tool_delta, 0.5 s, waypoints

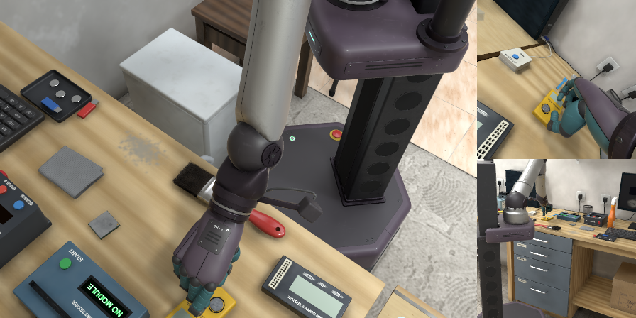R -34 677 243, -10 98 -17, -47 -20 -86, 13, tips 17 27 107, 17 67 108, 6 44 72, -10 39 64, -21 39 58. Camera 719, 1 81 59, 100 -1 0

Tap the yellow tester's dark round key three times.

R481496482457501500499t500500500i500501500m500499502r500501502l500499502
